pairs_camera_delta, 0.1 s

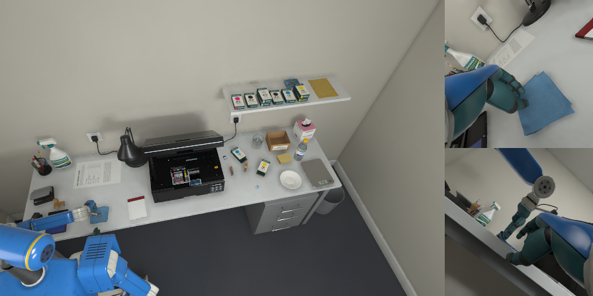R -727 499 1627, -34 -37 87, -12 -90 -42, 26, tips 15 19 124, 15 75 125, 6 44 74. L -777 389 1687, -6 62 78, 25 77 -59, 15, tips 15 -32 124, 21 -62 125, 4 -62 125. Base. Camera 2387, 5 -62 -79

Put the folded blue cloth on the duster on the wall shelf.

R: position x=-6 y=-3 z=+1 grip=+1 thumb thumb_x=+0 thumb_y=+0 thumb_z=+0 index index_x=+0 index_y=+0 index_z=+0 middle middle_x=+0 middle_y=+0 middle_z=+1 | L: position x=+0 y=+8 z=+11 rotation rx=+0.1 ry=+0.4 rz=+0.5 grip=+1 thumb thumb_x=+0 thumb_y=+0 thumb_z=+0 index index_x=+0 index_y=+0 index_z=+0 middle middle_x=+0 middle_y=+0 middle_z=+0 | base forward=+0 left=+0 turn_left=+0.0
